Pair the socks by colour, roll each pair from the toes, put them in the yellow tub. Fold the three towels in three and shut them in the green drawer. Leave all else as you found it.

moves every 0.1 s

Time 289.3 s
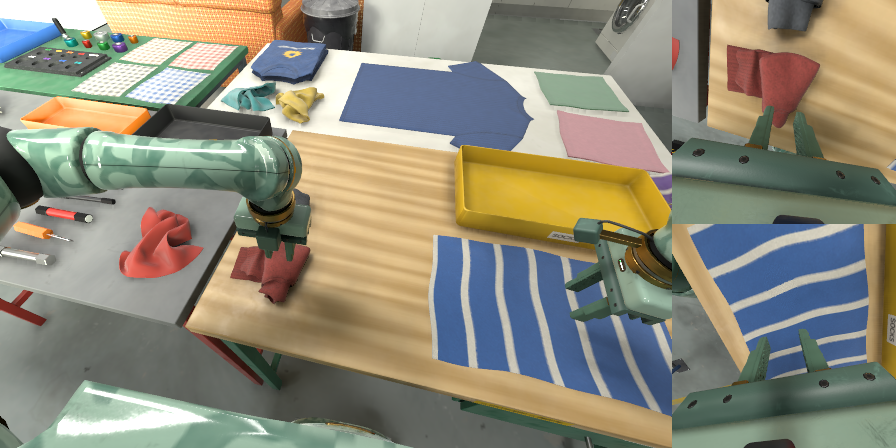C552 R597611297494600506529496596040e637546232 L475616323491600502599509485028e408552313 E510552

L505499500500501505500
L502499499
L501499499500500501500
hold
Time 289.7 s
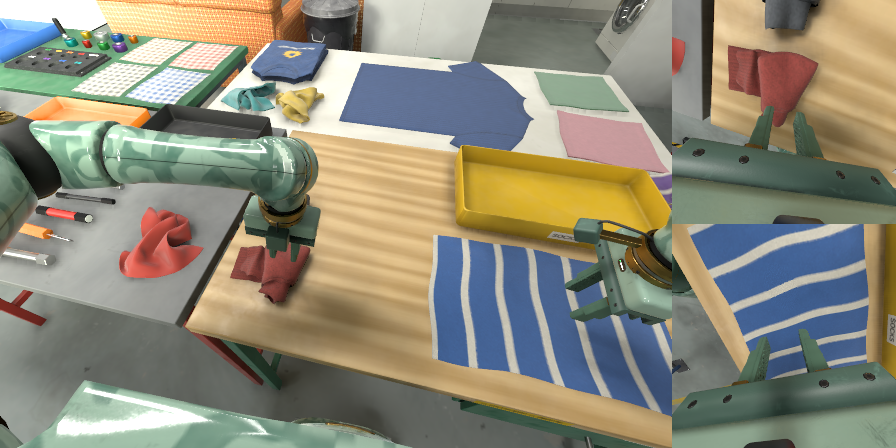C552 R597611297494600506529496596040e637546232 L477616323486599502598514485028e413551315 E510552

hold
L501504500501501504532
L502508500502502509500
L504509500502502513500
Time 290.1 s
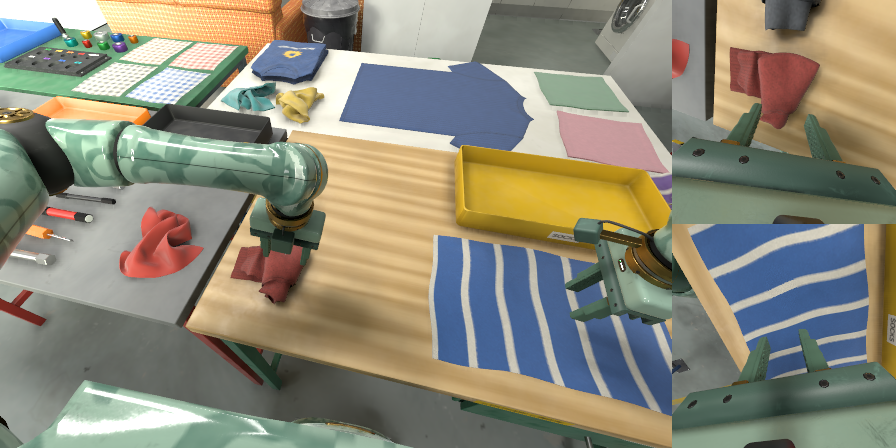C552 R597611297494600506529496596040e637546232 L477618323480598504596521483060e417551316 E510552

L504510500503503515500
L504511500503503514500
L504511500503502513500
L503511500502502511500
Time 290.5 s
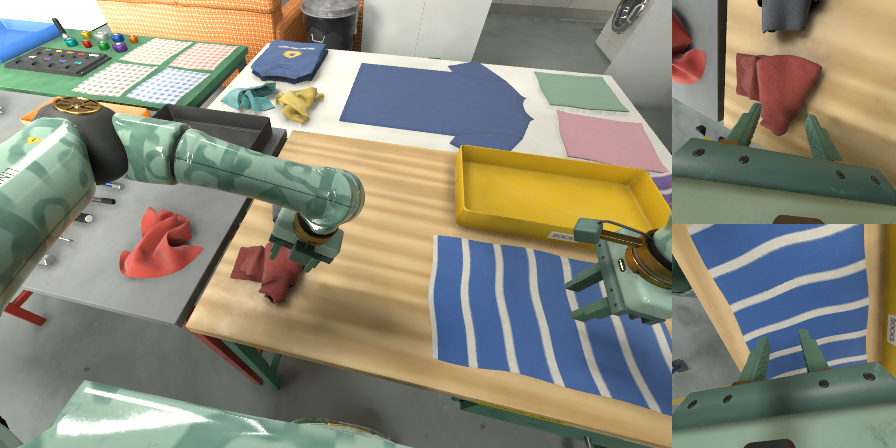C552 R597611297494600506529496596040e637546232 L479622323461592508590539481060e432550320 E510552

L502510500501502507500
L500510500501501504500
L499510500
L498510500
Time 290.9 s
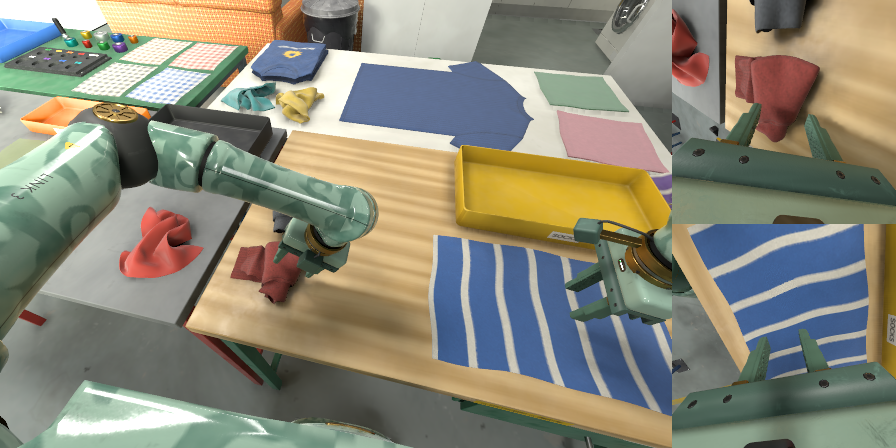C552 R597611297494600506529496596040e637546232 L479628323452587511585549480060e438552320 E510552

L498509500
L498509500
L498508500
L498507500
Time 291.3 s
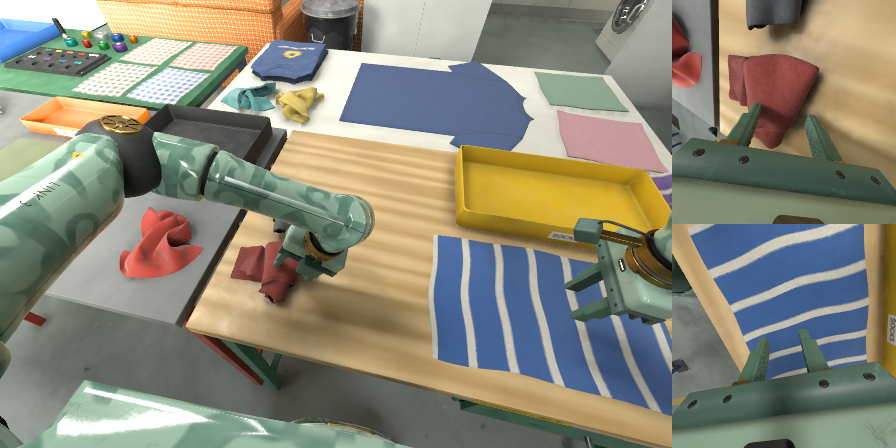C552 R597611297494600506529496596040e637546232 L478632323453587511585549480060e438555319 E510552

L497506500
L497505500
L498503500
hold
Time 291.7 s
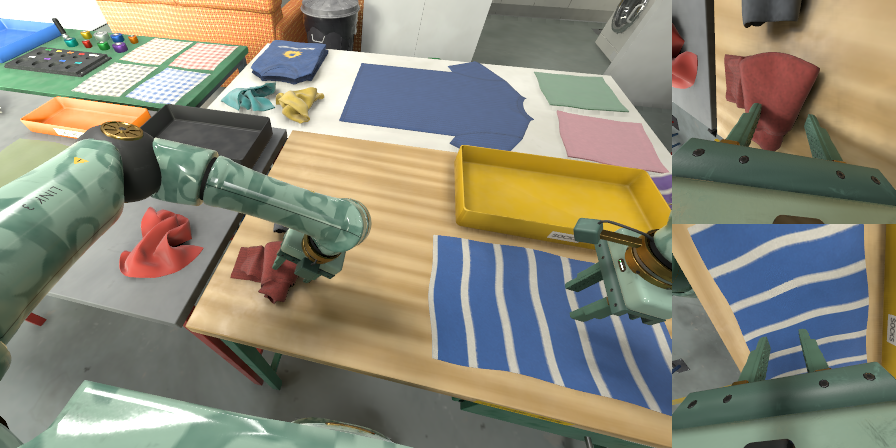C552 R597611297494600506529496596040e637546232 L478634324453588511585548480060e437557319 E510552

L499502500
hold
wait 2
L499502500500500500482
L497504500
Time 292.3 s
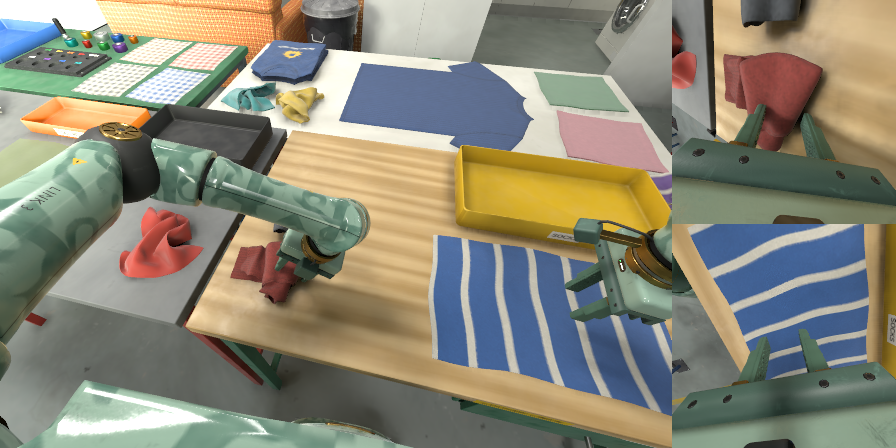C552 R597611297494600506529496596040e637546232 L477634324453588511586548480041e436557319 E510552

L496505501
hold
hold
hold
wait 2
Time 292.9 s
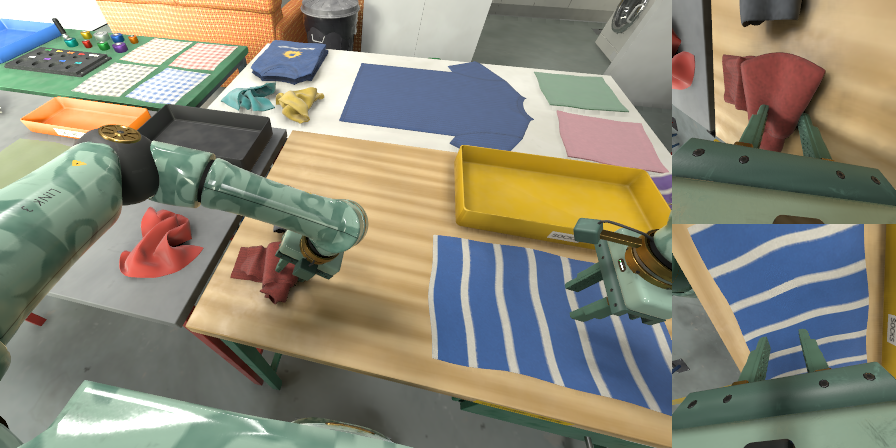C552 R597611297494600506529496596040e637546232 L477635324454588511586548480041e436558319 E510552

L496502501500500501490
L495502501500500501490
L496501500501500500492
hold
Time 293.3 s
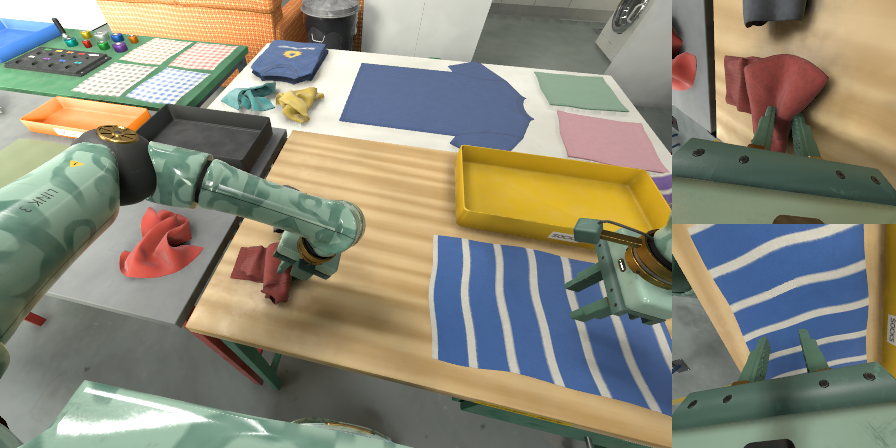C552 R597611297494600506529496596040e637546232 L476635324453588511585548480024e435558318 E510552

L499500500500500500500
hold
hold
hold
L499500500500500500490
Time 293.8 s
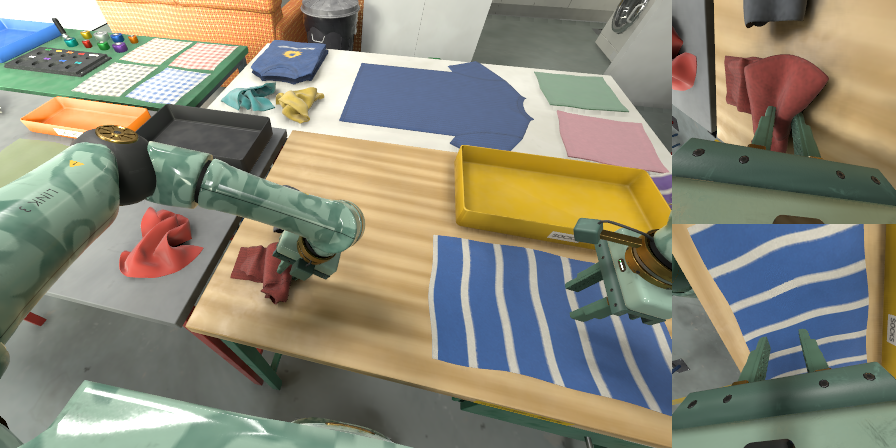C552 R597611297494600506529496596040e637546232 L475635324453588511585548480024e435558318 E510552

L497500500500500500490
L497500500500500500490
L499501500500500500492
L500501500500500500494
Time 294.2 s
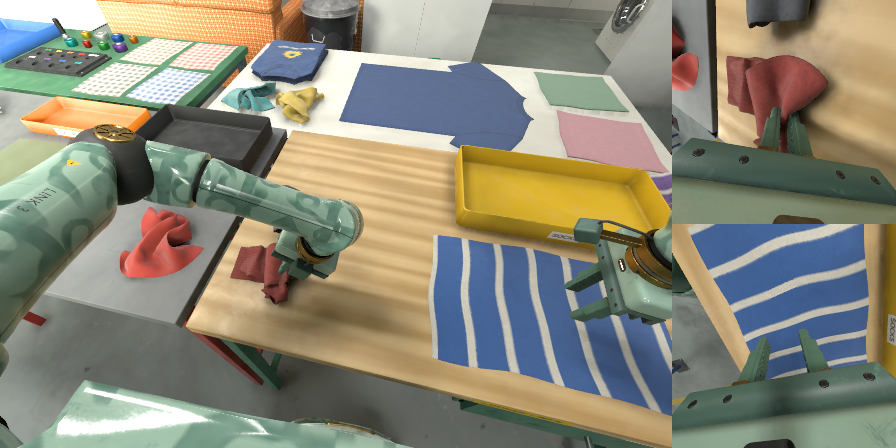C552 R597611297494600506529496596040e637546232 L475635324453587511585548480011e434557319 E510552

L500501500500500500495
L499501500500500500495
L499501500500500500495
hold
L500501500
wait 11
L504500498500500499500
